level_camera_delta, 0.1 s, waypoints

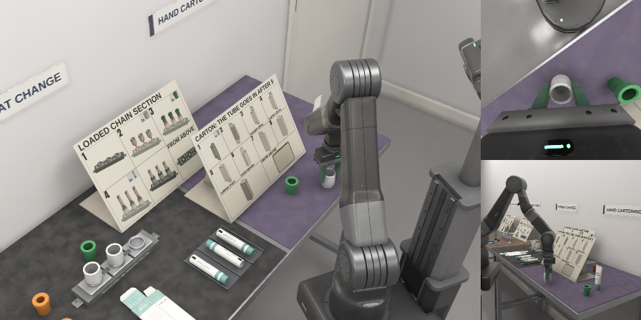R 308 1266 1325, 0 100 0, -92 0 -39, 42. Base. Camera 1307, 1 67 74, 100 -2 0

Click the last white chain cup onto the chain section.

R498477499500500500491 B500500500
